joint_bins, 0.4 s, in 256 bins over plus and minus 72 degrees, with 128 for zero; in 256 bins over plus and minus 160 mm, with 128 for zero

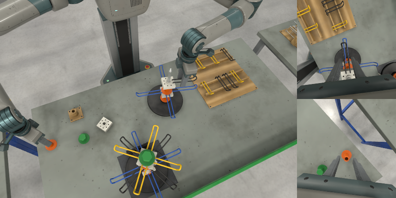R joints 100 71 -118 85 -85 71 -116, 558 -603 76, 0 0 -100, -78 -62 0, 52. L joints 89 29 -88 107 -91 91 154, 570 94 177, 0 0 -100, 97 -23 0, 38. Torso joints 724. Base. Camera 975 -267 944, -43 20 -88, 40 92 1

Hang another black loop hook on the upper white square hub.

128 128 128 128 128 128 128 104 129 128 129 128 130 129 127 75 128 128 128 128
